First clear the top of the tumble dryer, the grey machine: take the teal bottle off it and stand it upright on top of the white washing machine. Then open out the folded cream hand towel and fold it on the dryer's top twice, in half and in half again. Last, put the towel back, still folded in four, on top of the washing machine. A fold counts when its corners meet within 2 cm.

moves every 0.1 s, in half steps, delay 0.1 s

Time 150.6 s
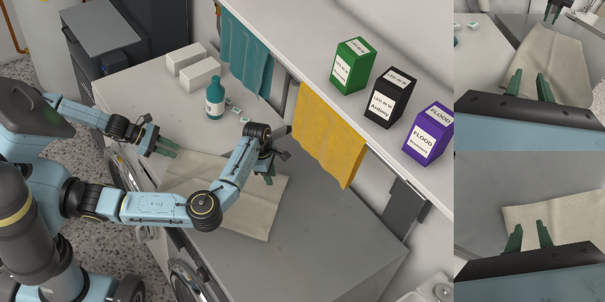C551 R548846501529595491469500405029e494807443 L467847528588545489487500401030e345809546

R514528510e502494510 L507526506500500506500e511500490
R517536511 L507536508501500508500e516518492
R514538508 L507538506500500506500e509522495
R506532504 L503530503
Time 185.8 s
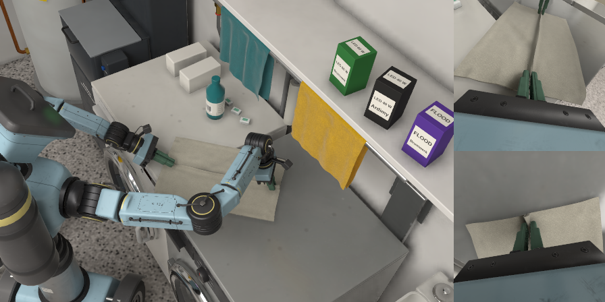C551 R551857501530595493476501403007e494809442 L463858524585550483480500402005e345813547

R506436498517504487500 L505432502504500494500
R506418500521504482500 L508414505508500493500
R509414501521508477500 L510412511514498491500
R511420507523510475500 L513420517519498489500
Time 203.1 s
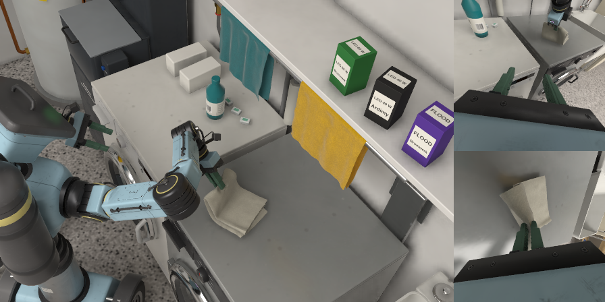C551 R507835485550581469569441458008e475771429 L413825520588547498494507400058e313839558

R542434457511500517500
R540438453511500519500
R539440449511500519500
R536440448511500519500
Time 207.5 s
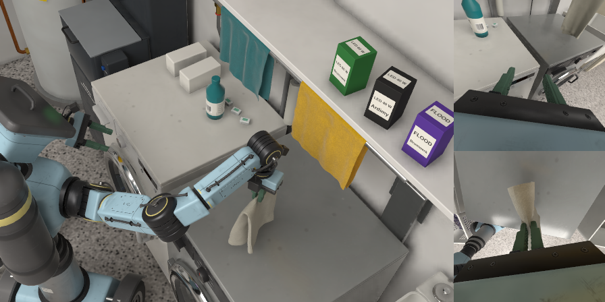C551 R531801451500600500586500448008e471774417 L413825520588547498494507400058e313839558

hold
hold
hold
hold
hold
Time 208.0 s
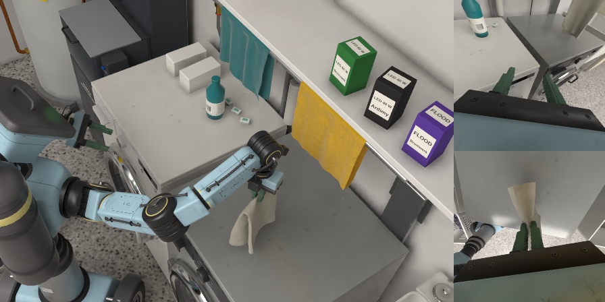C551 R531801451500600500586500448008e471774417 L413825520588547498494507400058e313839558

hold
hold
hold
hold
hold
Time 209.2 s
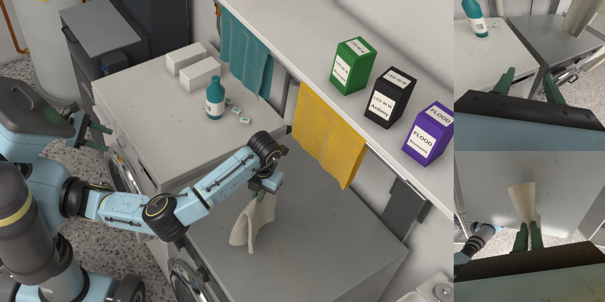C551 R531801451500600500586500448008e471774417 L413825520588547498494507400058e313839558

R499500498501478502500e496496501
R501500497501472502500e491488503
R500500496500466500500
R500500496500464500500
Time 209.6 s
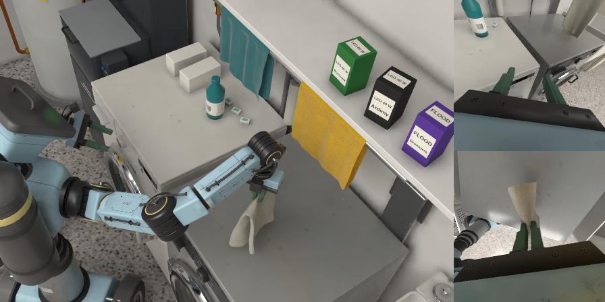C551 R531801450499600500592501461008e470773418 L413825520588547498494507400058e313839558

R500502496500464500500
R500502496500464500500
R499500496500462500500e500504496
R500500496500462500500e496494500
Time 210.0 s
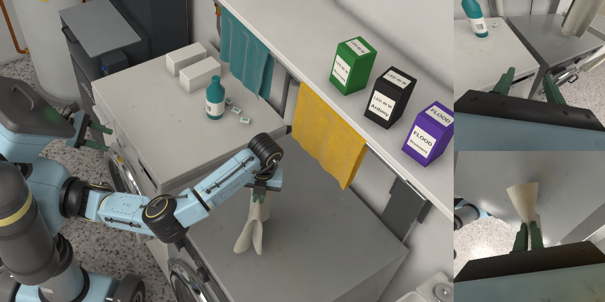C551 R531801449500600500599500487008e471775417 L413825520588547498494507400058e313839558

R500502496500462500500e492490501
R500502496500464500500
R500500496499464498500
R500500496500462500500
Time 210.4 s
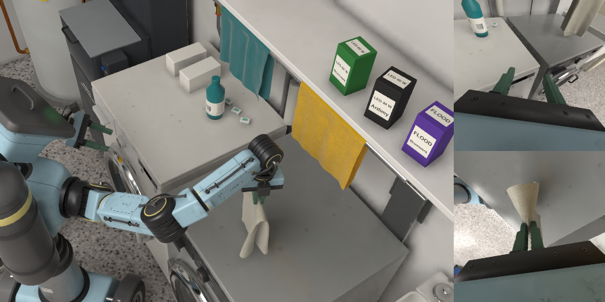C551 R531801448500600500599500515008e470774416 L413825520588547498494507400058e313839558

R500500496498462501500
R501500497498464501500e497494503
R501502497498464501500e491484505
R500500496498464501500
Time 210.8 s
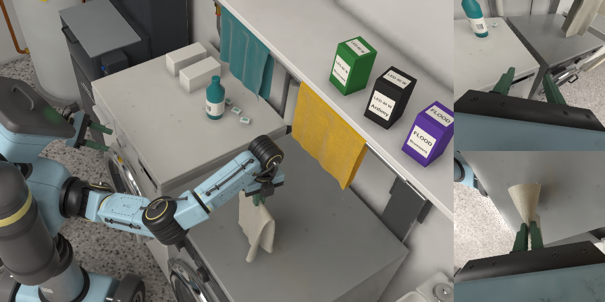C551 R531802448499600499591501541008e470775416 L413825520588547498494507400058e313839558

R500500494501464502500
R500500496501462502500
R500500496498462501500e497494503
R500500496496464501500e492484507
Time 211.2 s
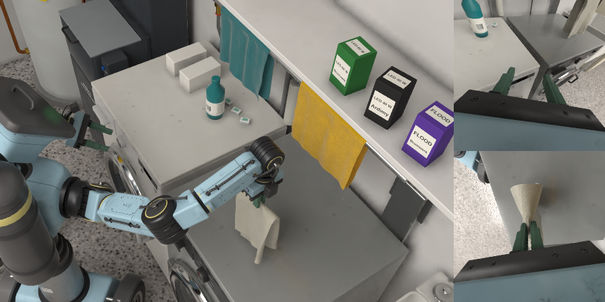C551 R531802447499600499577501564008e470775416 L413825520588547498494507400058e313839558

R499500496498464501500
R500502496498464501500
R500502496496462501500
R501500497494464502500
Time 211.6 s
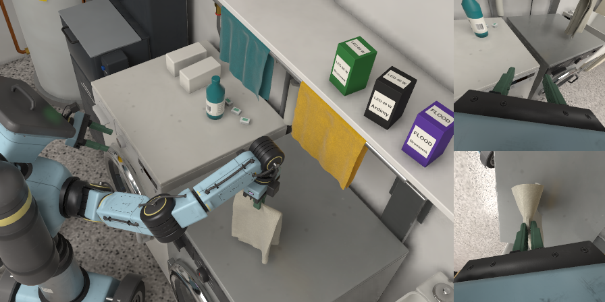C551 R531802446499600497557503582008e470774416 L413825520588547498494507400058e313839558

R500500496494464502500e500496504
R500500496494466502500
R499500498496478501500e492490503
hold
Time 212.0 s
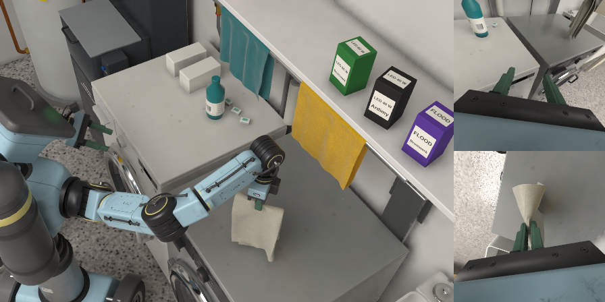C551 R532802445499600493533507594008e470774417 L413825520588547498494507400058e313839558

hold
hold
hold
hold
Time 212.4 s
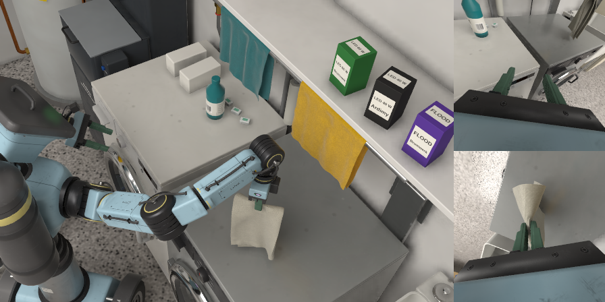C551 R532802445499600492530508595008e470773417 L413825520588547498494507400058e313839558

R499500498497484499500
R500500496494470500500
R500500496492464501500
R500500496492462501500
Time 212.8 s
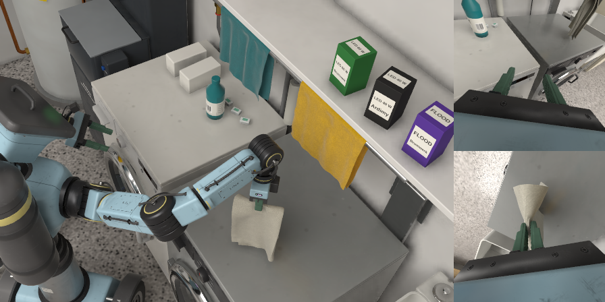C551 R532802444500599490520510598008e470773417 L413825520588547498494507400058e313839558

R500500496492464501500
R500500496492464501500
R501500497492464501500
R501500497492464501500
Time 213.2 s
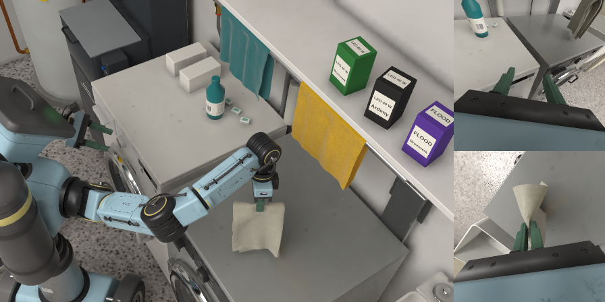C551 R532802443503599484493516598008e470774417 L413825520588547498494507400058e313839558

R499502498487468500500
R497504503482474496500e492488503
R495506510474486493500
R492512520469496490500
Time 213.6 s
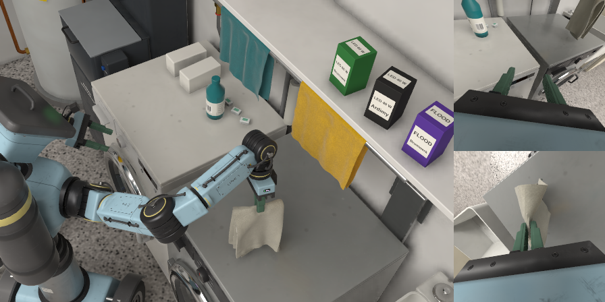C551 R532803443508597476470525592007e469773416 L413825520588547498494507400058e313839558

R486522542471500490500
R478532561475500490500
R474538574478500493500
R473540578481500494500e517484558
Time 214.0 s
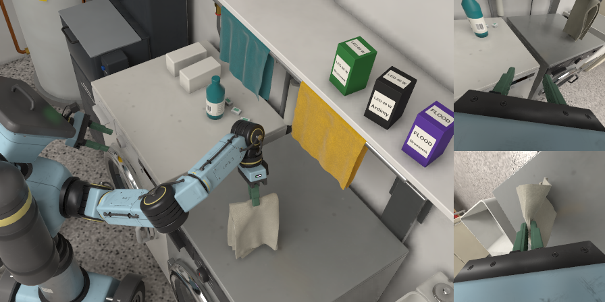C551 R529807452515589456472546584007e470769422 L413825520588547498494507400058e313839558

R473544578483500495500e507472572
R473548576485500495500e510478573
R475558571488500496500e521496567
R478568566490500497500e527512560
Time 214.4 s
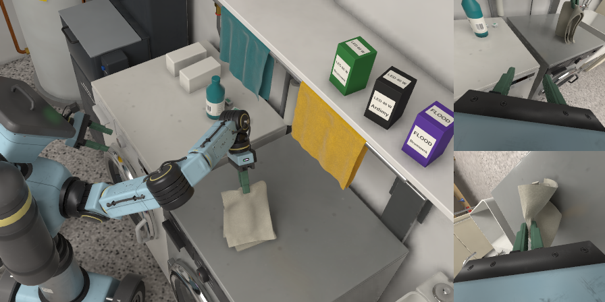C551 R523817469519581445474558577007e473765436 L413825520588547498494507400058e313839558

R478570561493500498500e527518560
R478570561493500498500e524522566
R478570561492500496500e522522571
R478570561492500496500e520526576
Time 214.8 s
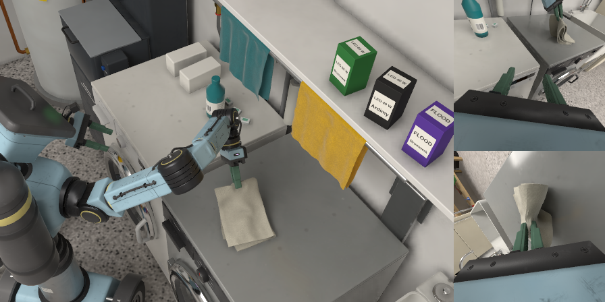C551 R518831483520577440475564573007e478769450 L413825520588547498494507400058e313839558

R478570561493500498500e515526580
R478568561493500498500
R481556558495500498500
R482544554496498500500
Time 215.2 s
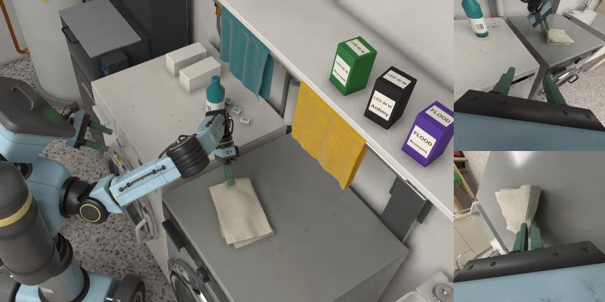C551 R514847496522573435477569569007e482774468 L413825520588547498494507400058e313839558

R484532544497498499500
R488522532497500499500
R494510517
hold
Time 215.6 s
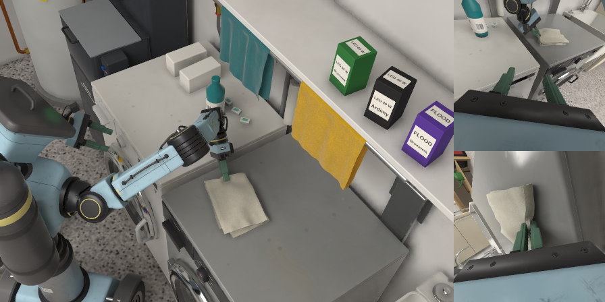C551 R510854506523571433477571567007e481778480 L413825520588547498494507400058e313839558

hold
hold
R500498500500500500517
R500494500
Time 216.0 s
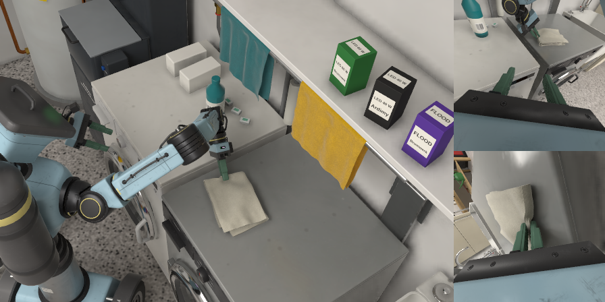C551 R510854507523571433477571567007e481779481 L413825520588547498494507400058e313839558

R500492500
R501490502500500500504
R497480510
R495470517502502499500
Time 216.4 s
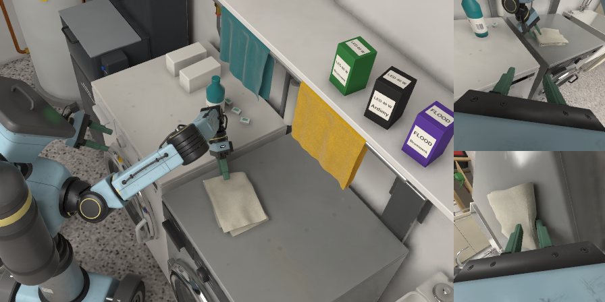C551 R510853507523571433477571567028e481778481 L413825520588547498494507400058e313839558

R495468510508510499500
R498472494513520500500
R505480479516526498500
R507486474521528499500
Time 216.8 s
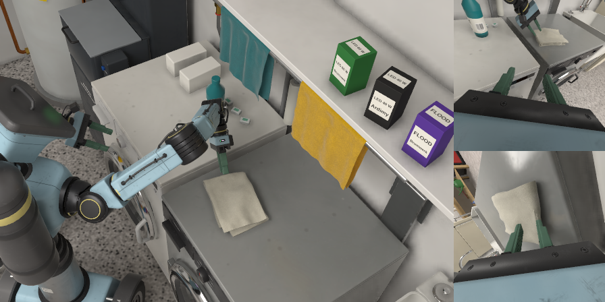C551 R509847508518574435483567572028e480776478 L413825520588547498494507400058e313839558

R507492472521530499500e511496445
R507492472519530499500
R507490474519530499500
R507490474521530499500
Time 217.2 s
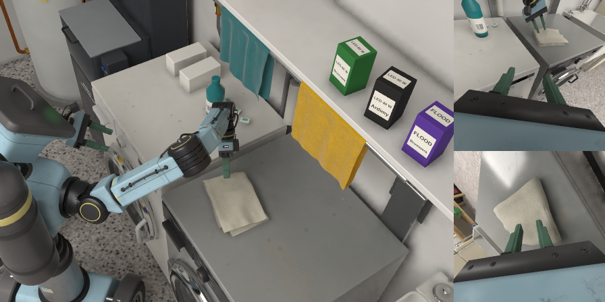C551 R511844503506583445501555583028e483775466 L413825520588547498494507400058e313839558

R507492472521528499500
R507492474518528497500
R507492474518530497500
R509492473518530497497
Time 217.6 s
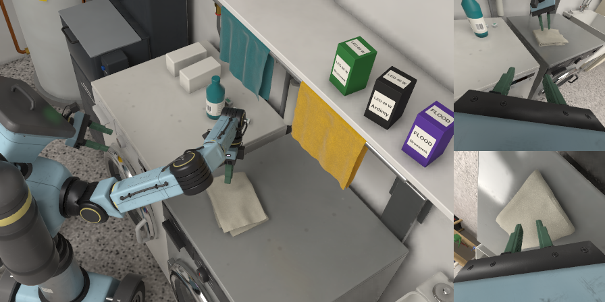C551 R512842497496591458520542589028e485777453 L413825520588547498494507400058e313839558

R509492471518530497500
R508494469516532496500e488494449
R507498467513532495500
R509498467512532493500
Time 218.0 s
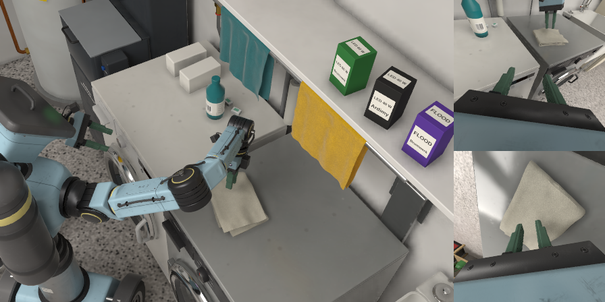C551 R514841490490596473541529586025e483778441 L413825520588547498494507400058e313839558

R509500467512532493500
R509500467510534492500
R509502467507534491500
R508504465507532491500
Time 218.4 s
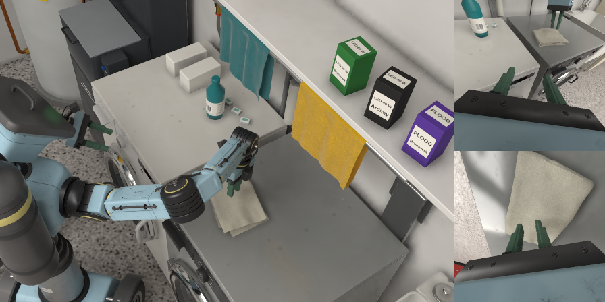C551 R516841483490598484563518575025e479776431 L413825520588547498494507400058e313839558

R508504465507534491500
R508504465507534491500e472484472
R508504465507534491500
R507504467508532493500
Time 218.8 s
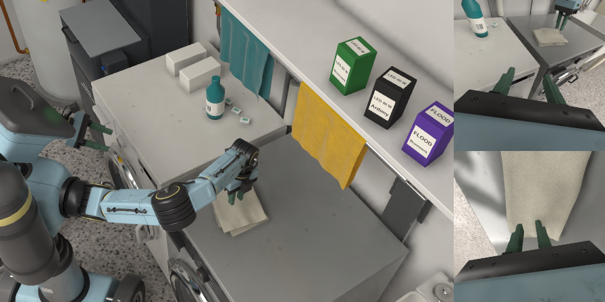C551 R518842476494600492581509558025e474773424 L413825520588547498494507400058e313839558

R508502469508530493500
R509504471506526493500
R506502476504520494500
R503502486503514497500
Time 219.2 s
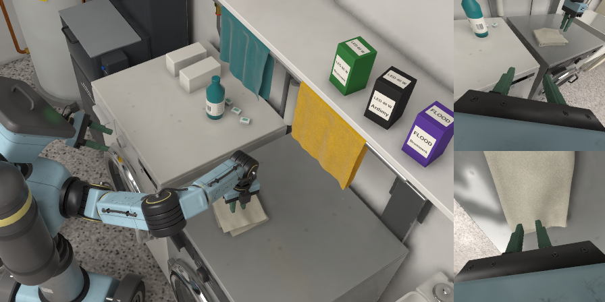C551 R519843469498600499592502538025e469772418 L413825520588547498494507400058e313839558

R502500493
hold
hold
hold
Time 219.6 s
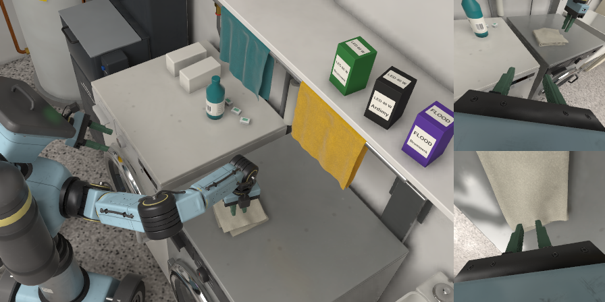C551 R520843467500600500595500532025e467771416 L413825520588547498494507400058e313839558

R510510505
R522522509499500498496
R530538512
R528546513
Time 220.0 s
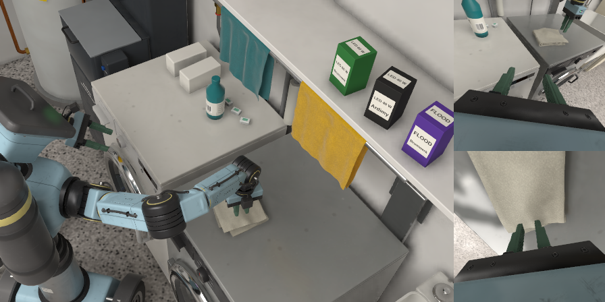C551 R523846468501600500595499532021e469773418 L413825520588547498494507400058e313839558

R518542508e522514520
R508532504
R500516500
R500506500500500500500
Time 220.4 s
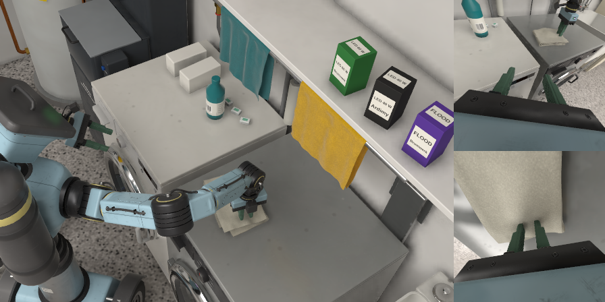C551 R526854470501600500595500532021e474776421 L413825520588547498494507400058e313839558

hold
R500500500
hold
R500502500
R500504500
R500506500
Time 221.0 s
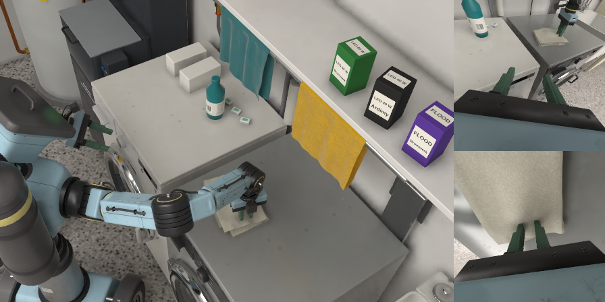C551 R526855470500600500595500532021e474776421 L413825520588547498494507400058e313839558

R500506500
hold
R500504500
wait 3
R500504500500500500490
R500504500500500500490
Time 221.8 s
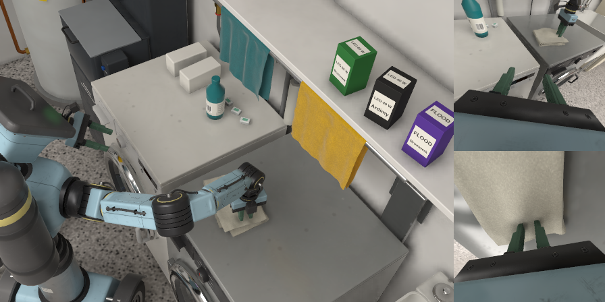C551 R526855470500600500595500532021e474776421 L413825520588547498494507400058e313839558

R500506500498500501490
R500504500498500501494
R500504500500500500494
hold
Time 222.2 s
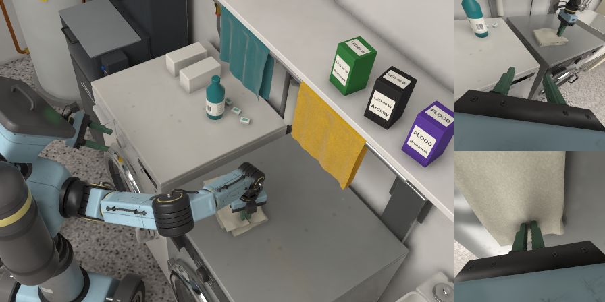C551 R526855470500600499595500532005e475776421 L413825520588547498494507400058e313839558

R500506500
hold
hold
hold
hold
hold
hold
hold
hold
hold
hold
hold
hold
hold
hold
hold
hold
hold
hold
R500506500
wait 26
R502490499
R504480500
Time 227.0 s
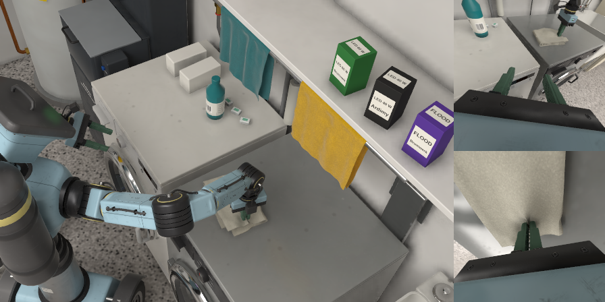C551 R526856470501600500595500532004e474776421 L413825520588547498494507400058e313839558

R509476501
R515478499
R523488498
R529502498
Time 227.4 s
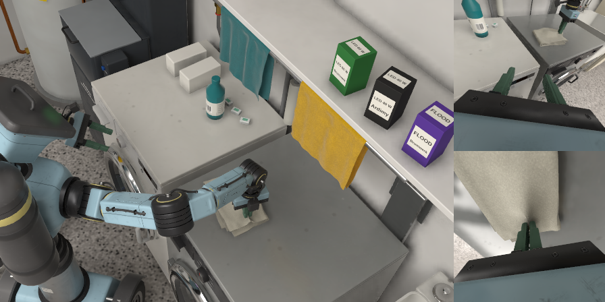C551 R527851469500600500595500532004e474776421 L413825520588547498494507400058e313839558

R523516498
R512520498
R504514499
hold
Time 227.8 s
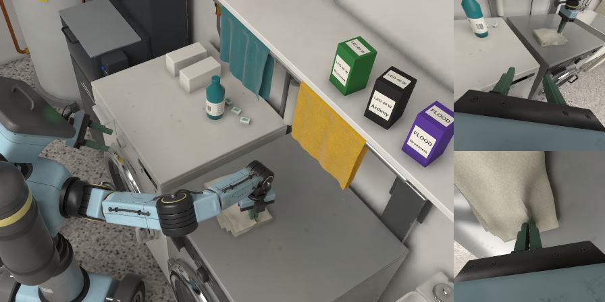C551 R532853469500600500595500532004e477779423 L413825520588547498494507400058e313839558

hold
hold
R500496500500500500518
R500494500
R500494500
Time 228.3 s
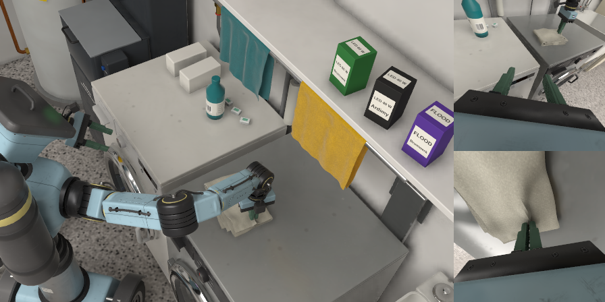C551 R532854469500600500595500532007e477779423 L413825520588547498494507400058e313839558

R498492501500500500504
R491480505
R481470513
R459476532501498502500e486476503
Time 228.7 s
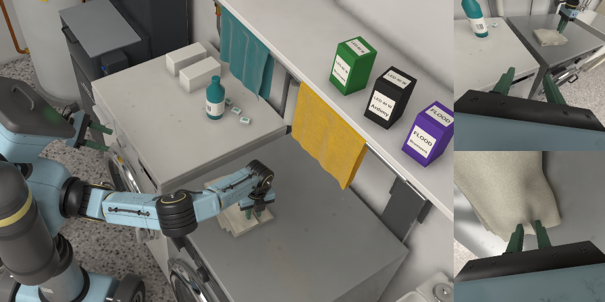C551 R532851469500600500595500532025e476778422 L413825520588547498494507400058e313839558

R437486549
R428496554
R430500554500500500503
R447502541
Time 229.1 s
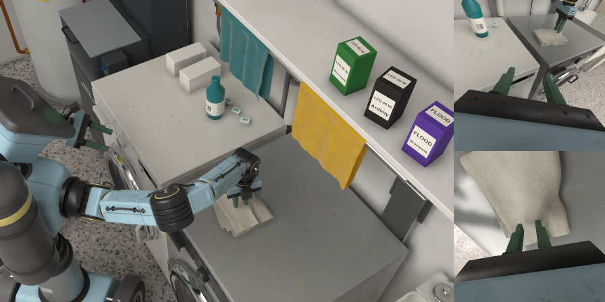C551 R520847479500600500594500533025e473773423 L413825520588547498494507400058e313839558

R464502528
R483500513
R495500504
hold
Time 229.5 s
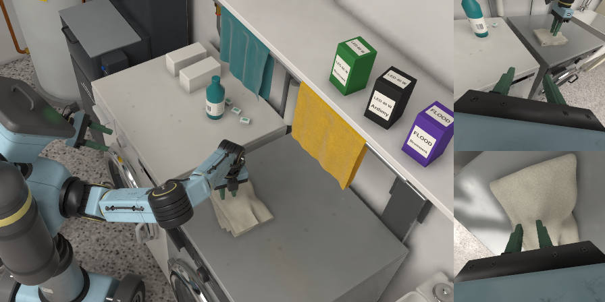C551 R512847485500600500594500533028e473771425 L413825520588547498494507400058e313839558

hold
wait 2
R500514500500502500500
R500530500e505502507
R500534500
